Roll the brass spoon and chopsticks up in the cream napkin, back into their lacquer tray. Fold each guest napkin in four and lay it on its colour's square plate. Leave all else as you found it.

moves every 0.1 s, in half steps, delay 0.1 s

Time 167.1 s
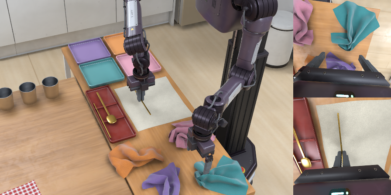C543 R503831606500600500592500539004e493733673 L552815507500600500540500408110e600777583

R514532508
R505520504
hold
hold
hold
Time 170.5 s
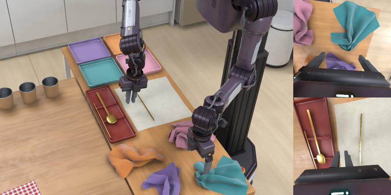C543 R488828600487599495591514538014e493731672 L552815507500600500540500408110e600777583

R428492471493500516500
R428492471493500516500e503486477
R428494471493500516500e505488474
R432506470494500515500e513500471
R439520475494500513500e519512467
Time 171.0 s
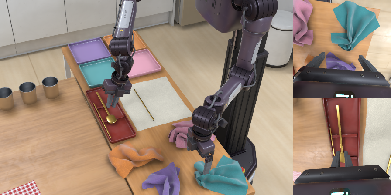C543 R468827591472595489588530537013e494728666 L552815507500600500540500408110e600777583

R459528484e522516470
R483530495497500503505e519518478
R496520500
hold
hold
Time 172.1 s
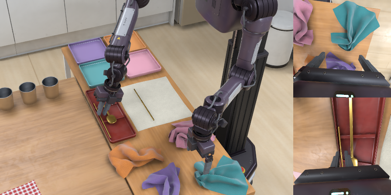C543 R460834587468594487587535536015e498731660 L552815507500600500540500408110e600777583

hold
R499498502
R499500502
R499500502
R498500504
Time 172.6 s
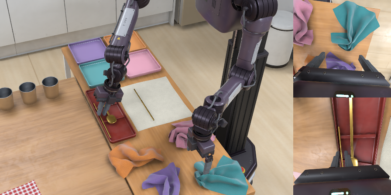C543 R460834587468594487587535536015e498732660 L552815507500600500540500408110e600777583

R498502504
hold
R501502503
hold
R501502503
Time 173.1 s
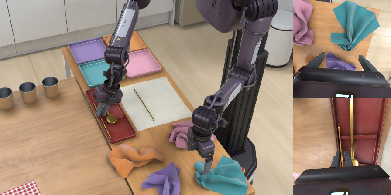C543 R459835587468594487587535536015e499732659 L552815507500600500540500408110e600777583

hold
R501502503
R499502502
hold
R501502503
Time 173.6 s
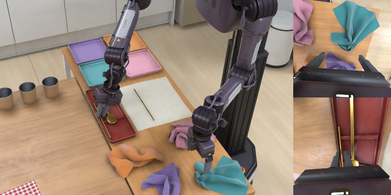C543 R459836587468594487587535536015e499733659 L552815507500600500540500408110e600777583

hold
R501498503
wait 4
R503498503
R503498503500500500486
hold
hold
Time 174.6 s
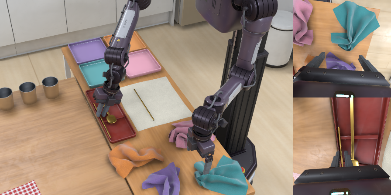C543 R459836587468594487587535536015e499733659 L552815507500600500540500408110e600777583

hold
hold
hold
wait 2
R507482505
R516468509
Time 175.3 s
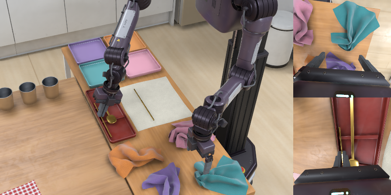C543 R459836587468594487587535536004e499733659 L552815507500600500540500408110e600777583

R528464521501500498500
R545468531502500496500
R555480539502500495500
R557492545503500493500
R560498544503500493500
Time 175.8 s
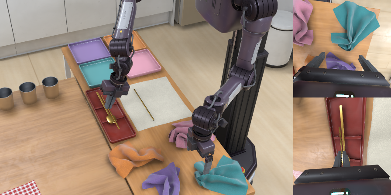C543 R468829593470595488587532536004e493729669 L552815507500600500540500408110e600777583

R560500542503500493500e492500529
R563500541503500493500
R563498541503500493500
R562500542503500493500
R558504543502500495500
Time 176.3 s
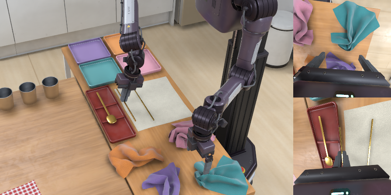C543 R485828604476597491589525537004e491730678 L552815507500600500540500408110e600777583

R550520535502500495500
R543536526
R527538514
R512530507e506510496
R505518504e502502495
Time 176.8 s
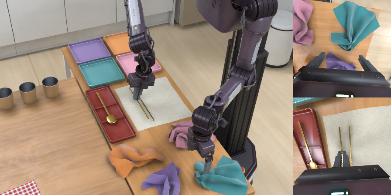C543 R497835612480598493590521537004e492735682 L552815507500600500540500408110e600777583

R502504501498500499500
R501498503
hold
hold
R501502503
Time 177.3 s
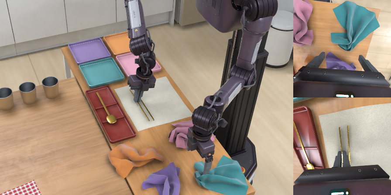C543 R498837612480598492590521537004e493735682 L552815507500600500540500408110e600777583

R501504503
hold
R501500503500500500514
R502500501500500500506
hold
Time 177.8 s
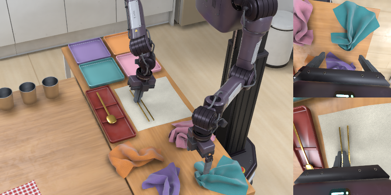C543 R498838612480598492590521537004e493735682 L552815507500600500540500408110e600777583

R501498503
hold
hold
hold
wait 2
R501480503
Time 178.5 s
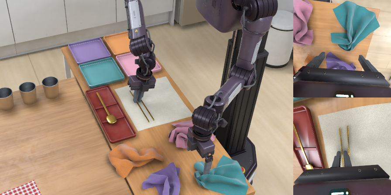C543 R498838612481598492590521537010e493735682 L552815507500600500540500408110e600777583

R499460502
R482452490502500496500
R468458479503500493500
R474474484e504510495
Re518542514
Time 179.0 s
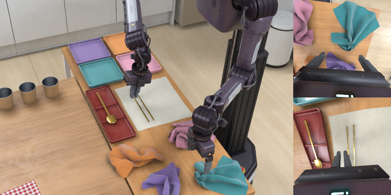C543 R493828609483598493591518538010e491732681 L552815507500600500540500408110e600777583

Re527558523
Re531558518
R501500503e535556515
Re538554512
Re542552510
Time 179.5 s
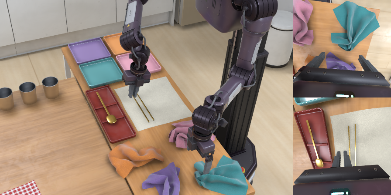C543 R493828609484598494591517538010e498745686 L552815507500600500540500408110e600777583

Re543550506
Re545548502
Re548544499
Re551542498
Re553540495
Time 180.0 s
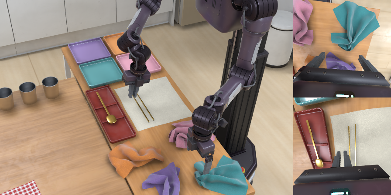C543 R493828609484599494591517538010e510759688 L552815507500600500540500408110e600777583

Re553536493
Re553532493
Re553530493
Re551526494
Re547520497
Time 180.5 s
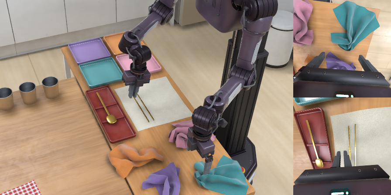C543 R493829609484599494591517538010e526769687 L552815507500600500540500408110e600777583

R494498499500500500516e536514494
R470498483502500496500e501496468
R447498466504500491500e471480441
R435498459505500489500
R435498459505500489500
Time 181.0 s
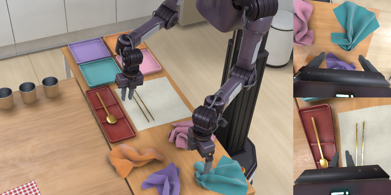C543 R485829604489599496592512538026e530770679 L552815507500600500540500408110e600777582

R435494459502500490500
R440498463502500490500
R448516469502500490500
R458532477503500493500
R476536490
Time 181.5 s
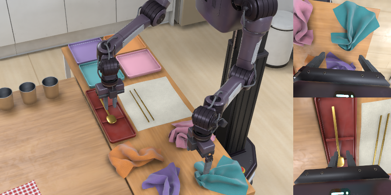C543 R468832593500600500592500539026e515754662 L552815507500600500540500408110e600777583

R494530499
R502516505
R502502505
hold
hold
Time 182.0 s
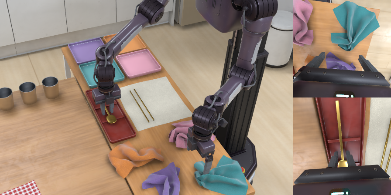C543 R466837592500600501592500538026e512749657 L552815507500600500540500408110e600777583

R501498503500500500475
hold
hold
hold
R503498503
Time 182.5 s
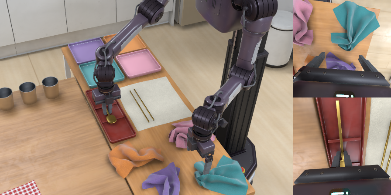C543 R466837592500600501592499539007e512748657 L552815507500600500540500408110e600777583

hold
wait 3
R504498502e493486490
Re485472485
Re484462476
Re489462475
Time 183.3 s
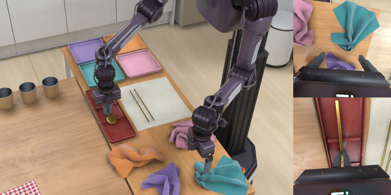C543 R466837592500600501592500539007e511746655 L552815507500600500540500408110e600777583

Re492462473
Re497462468
R502496505e501464468
R503482503e498476484
R505464502497500501500e487494510
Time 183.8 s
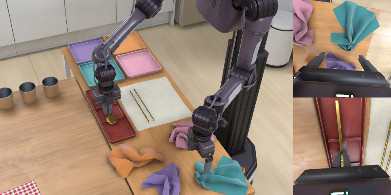C543 R466837592500600501592499538007e509737648 L552815507500600500540500408110e600777583

R523456508e474512539
R547462518501500498500e477528558
R561476520e490536552
R565488515e502534540
R569496513e508532532
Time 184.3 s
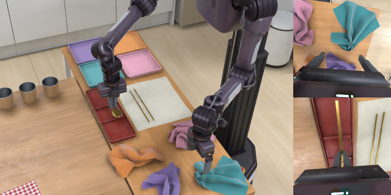C543 R474829594500600500592500538007e504742660 L552815507500600500540500408110e600777583

R569498513
R569500513
R569498513e509520519
R569498513500500500500e503512514
R564502513e497504512
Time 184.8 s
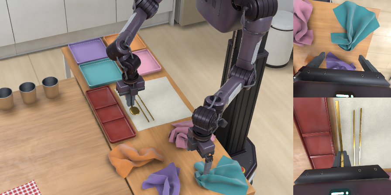C543 R491828596500600500592500538007e507750669 L552815507500600500540500408110e600777583

R554520511e494498508
R542536510e495494502
R523538508e500498500
R507528503
R503514503
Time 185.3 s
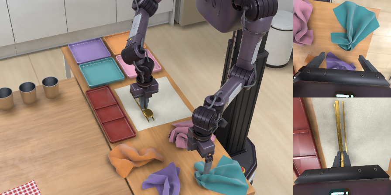C543 R505835599500600500592500538007e506751671 L552815507500600500540500408110e600776583

R502502501
hold
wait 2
R501500503
R503502503
hold
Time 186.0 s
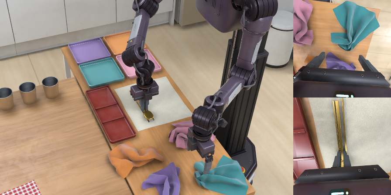C543 R506837599500600500592500538007e507751671 L552815507500600500540500408110e600776583

R501500503500500500514
R501500503500500500507
hold
R501498503
hold
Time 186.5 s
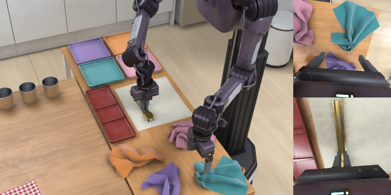C543 R506838599500600500592500538007e507752671 L552815507500600500540500408110e600776583

hold
hold
hold
R501492503 L494498515500508500460
R499486502 L485500530500516500460
R499478502 L477500542500524500460
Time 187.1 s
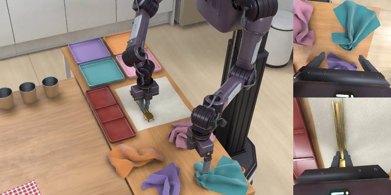C543 R506837599500600500592500538014e507751671 L551815509500600500536500407110e600776583

R501474503 L470498548500532500500
R498474505 L467498551500534500500
R496478509500500500516e486486503 L464498552500534500460
R493482512e482482505 L465500555499534502460
R488486517e483484510 L466502557500534500460
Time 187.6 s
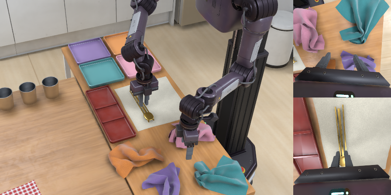C543 R505831600500600500592500538014e505749672 L542815522501600500507500400070e602777588

R488490519e484486512 L464502558500534500466
R488494519e485486513 L460502557502534501500
R482496521e483482514 L460502557502532501500
R481498522e480478515 L460502557500532500500
R480498526e478476516 L460502557500534500500
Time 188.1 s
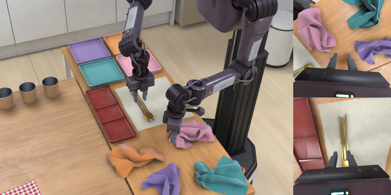C543 R500829605500600500592500538030e500745676 L531817537501600500475500403030e602777591

R480498526e479476517 L460502557500534500500
R480498526e482476516 L462502557501534503500
R478500525e482474516 L463502556501534503500
R478500525e486482516 L463504556500532500500
R478498525e491490520 L461506555500534500500
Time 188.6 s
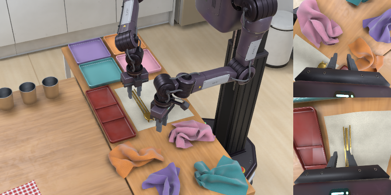C543 R494829611500600500592500538030e495739681 L520818553500600500445500416030e601777592

R481498524 L461504555500534500500
R481498524 L462504557502534501500
R480500522 L462502557502534501500
R480500522 L462504557499532502500
R482502521 L464512552499532502500
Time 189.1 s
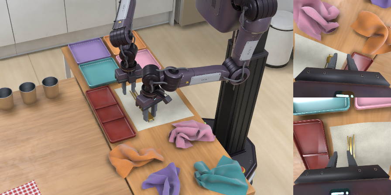C543 R488829618500600500592500538030e493737686 L509819568500600500421500438030e595777592

R482508521 L468526547500532500500
R479522523 L471550542502526501500
R476532525 L476568535502520501500
R479528517499502502500 L483562523500514500500
R490520509 L492546514500508500500
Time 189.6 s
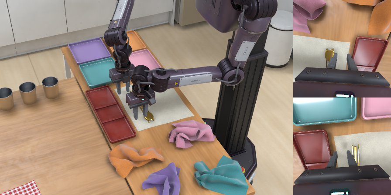C543 R482835623500600500592500538030e493737690 L501832580501600500408501460030e590776589

R498510505 L499522506
hold
L502498501
hold
hold
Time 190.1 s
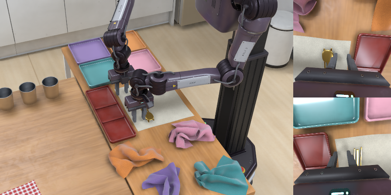C543 R481837624500600500593500538030e493738691 L500836581501600500408500462030e589776587

R501498498
hold
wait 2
R504500502
R504502502 L501502498499502502500
R504504502 L499506497
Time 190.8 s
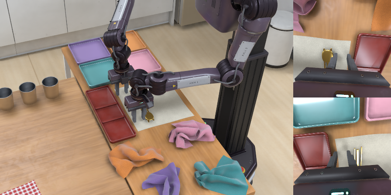C543 R481837624500600500593500538030e493738691 L500836581500600500408500462030e589776587

R504504502 L498506499
R504504502 L498504499
R504504502 L498502499
hold
hold
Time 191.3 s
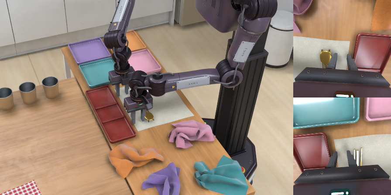C543 R481838624500600500593500538030e494739691 L499838580500600499407500462030e588775586

hold
hold
hold
R501498498
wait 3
L503500499
R502500501 L503502499
R502504501 L502504501
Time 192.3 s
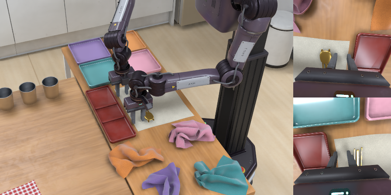C543 R481838624500600500593500538030e494739691 L499838580500600499407500462030e588775586

R502504501 L502504501
R502504501 L503504499
R502504501 L503506499
R502504501501500498496 L502506501500500500496
R504504502 L504506502
